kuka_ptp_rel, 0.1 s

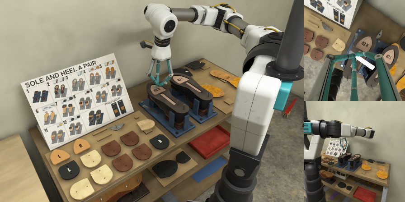R joints 86 49 -74 117 -96 103 -1, 446 -160 196, 11 -6 -99, -40 -92 1, 2, tips 0 -2 198, 9 4 199, -10 4 199. Torso joints 355. Base. Camera -23 621 823, 42 -66 -62, -84 -54 0

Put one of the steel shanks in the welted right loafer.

PTP_REL {A1 -0.37, A2 0.05, A3 0.07, A4 1.28, A5 -1.49, A6 0.23, A7 6.93}
GRIP(0.0)
SET_index({index_x -1.0, index_y -1.0, index_z -0.1})
SET_middle({middle_x 2.0, middle_y -0.1, middle_z -1.0})
